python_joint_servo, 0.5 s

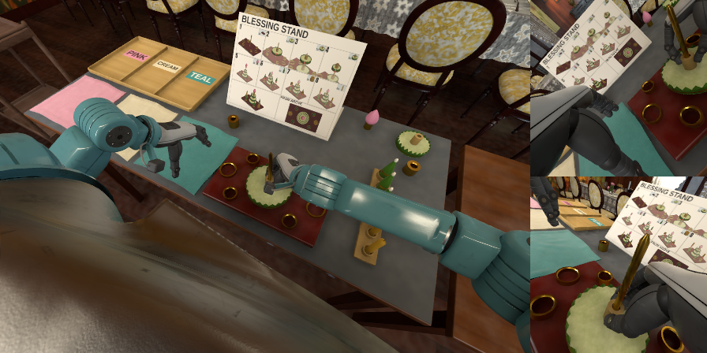R joints 65 1 -99 88 -152 46 -95, 375 191 81, -19 37 -91, 87 50 2, 17, tips 15 34 124, 21 67 125, 4 67 125. L joints -32 34 33 143 42 -75 10, 295 379 144, 0 0 -100, -100 0 0, 96, tips 15 12 123, 21 -106 124, 4 -106 125. Torso joints 364. Base. Head 32 58. Camera 108 37 605, 44 28 -85, 54 -84 0
right.servo_j([1.136, 0.022, -1.723, 1.532, -2.650, 0.800, -1.655])
right.gripper.move(0.017)
right.move_thumb(0.015, 0.034, 0.124)
right.move_index(0.021, 0.067, 0.125)
right.move_middle(0.004, 0.067, 0.125)
left.servo_j([-0.553, 0.585, 0.569, 2.488, 0.735, -1.315, 0.172])
left.gripper.move(0.096)
left.move_thumb(0.015, 0.012, 0.123)
left.move_index(0.021, -0.106, 0.124)
left.move_middle(0.004, -0.106, 0.125)
torso.move(0.364)
base.move(0.000, 0.000, 0.000)
head.move(0.567, 1.018)

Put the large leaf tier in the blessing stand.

right.servo_j([1.111, 0.018, -1.734, 1.501, -2.675, 0.773, -1.654])
right.gripper.move(0.003)
right.move_thumb(0.017, 0.054, 0.117)
right.move_index(0.020, 0.054, 0.121)
right.move_middle(0.004, 0.059, 0.122)
